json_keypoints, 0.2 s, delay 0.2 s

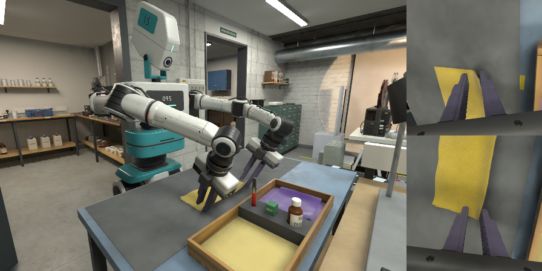R 500 -131 27, -45 14 -88, 89 0 -45, 22. L 500 117 27, -45 -10 -89, 89 0 -46, 21. Base. Camera 892 -532 364, -68 70 -20, 72 70 -1
{"right": {"points": [554.0, -147.6, 132.8, 481.6, -130.7, 36.4, 518.7, -130.8, 17.5]}, "left": {"points": [554.2, 129.4, 132.8, 518.1, 117.5, 17.1, 481.4, 117.5, 35.9]}, "base": [0.0, 0.0, 0.000]}

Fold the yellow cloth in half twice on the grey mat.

{"right": {"points": [560.3, -147.7, 146.7, 505.4, -131.1, 39.2, 545.3, -130.9, 27.0]}, "left": {"points": [562.1, 130.3, 146.8, 546.6, 117.7, 26.7, 507.2, 117.1, 39.0]}, "base": [-0.1, 0.0, 0.000]}
